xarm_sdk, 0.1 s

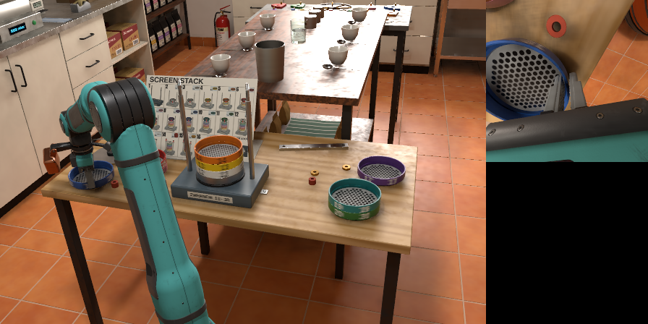R 243 670 28, 0 0 -100, -52 -85 0, 10. Base. Camera -422 -680 876, 62 61 -49, 67 -74 -6
arm.set_servo_cartesian([243.2, 670.1, 28.1, 180.0, -0.1, -31.6])
arm.set_gripper_position(79)
base.move(0.0, 0.0, 0.0)

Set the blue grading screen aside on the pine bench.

arm.set_servo_cartesian([243.1, 670.2, 27.5, 179.9, 0.0, -31.6])
arm.set_gripper_position(200)
base.move(0.0, -0.1, 0.0)
